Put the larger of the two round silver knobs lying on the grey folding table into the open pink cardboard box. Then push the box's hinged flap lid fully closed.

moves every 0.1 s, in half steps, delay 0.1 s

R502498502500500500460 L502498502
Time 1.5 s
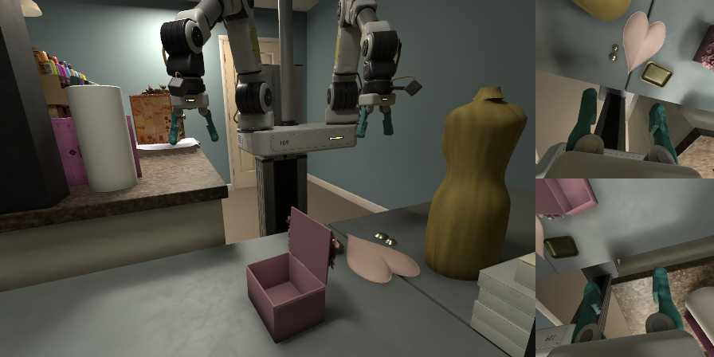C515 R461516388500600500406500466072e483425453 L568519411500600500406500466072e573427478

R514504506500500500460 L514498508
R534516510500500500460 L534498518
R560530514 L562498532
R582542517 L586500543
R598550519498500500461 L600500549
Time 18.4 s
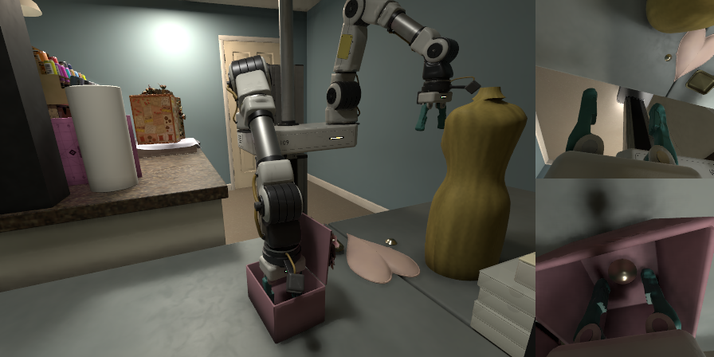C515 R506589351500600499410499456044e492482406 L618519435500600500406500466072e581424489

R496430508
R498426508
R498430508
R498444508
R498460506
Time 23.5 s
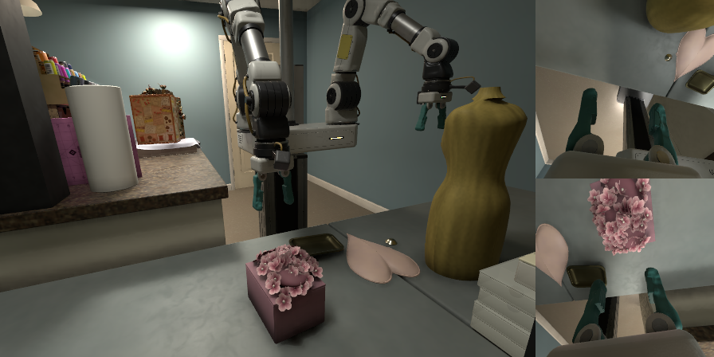C515 R503547370500600500410500456054e488441426 L618519435500600500406500466072e581424489

hold
hold
hold
hold
hold
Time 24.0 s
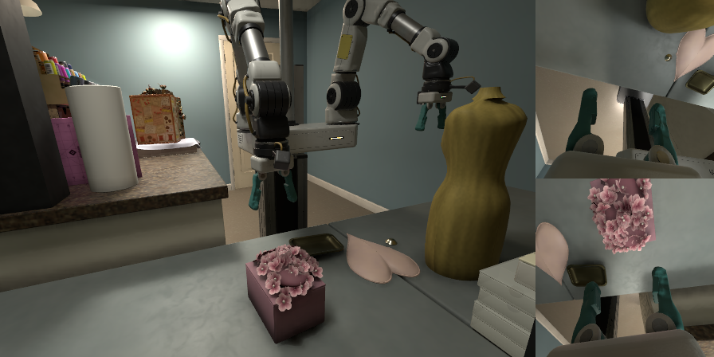C515 R503547371500600500410500456072e488441426 L618519435500600500406500466072e581424489

hold
hold
hold
hold
hold
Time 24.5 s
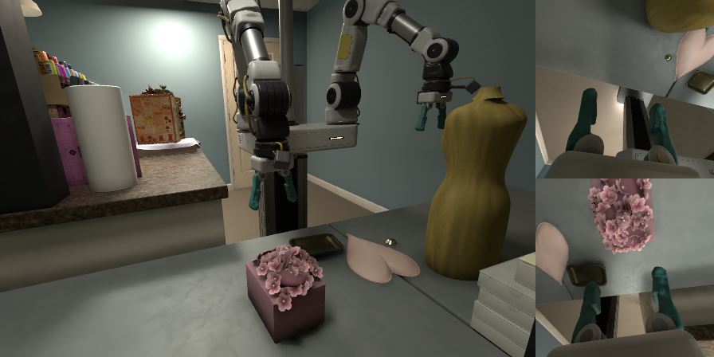C515 R503547371500600500410500456072e488441426 L618519435500600500406500466072e581424489

done
